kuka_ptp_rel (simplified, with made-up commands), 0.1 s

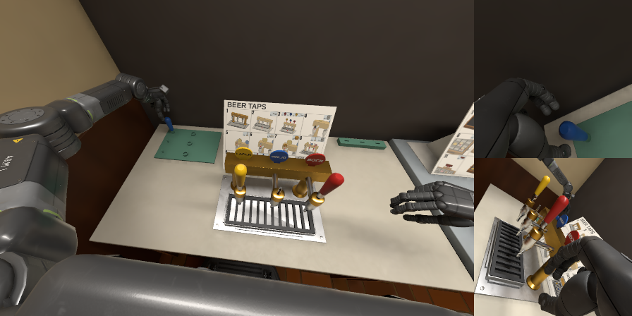R joints 107 114 -110 112 142 -72 -83, 252 -386 222, 14 38 -91, 31 86 40, 26, tips 15 26 124, 24 67 126, 7 68 126, -10 40 66, -21 39 60. L joints 85 45 -95 50 83 -44 18, 664 434 136, 0 -1 -100, -99 -14 0, 50, tips 15 -14 125, 24 -79 125, 7 -79 125, -10 -41 66, -21 -39 60. Torso joints 316. Base. Head 7 52. Camera 77 8 619, 60 7 -80, 12 -99 0

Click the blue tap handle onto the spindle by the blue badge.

R: GRIP(26.4)
L: PTP_REL {A1 -0.23, A2 -0.08, A3 0.05, A4 -0.15, A5 -0.02, A6 0.19, A7 -0.04}
L: GRIP(42.9)
L: SET_thumb({thumb_x 0.0, thumb_y -5.0, thumb_z -1.0})
L: SET_index({index_x -1.0, index_y 2.0, index_z 0.0})
L: SET_middle({middle_x 0.0, middle_y 3.0, middle_z 0.0})
L: SET_little({little_x -0.2, little_y 0.0, little_z -1.0})
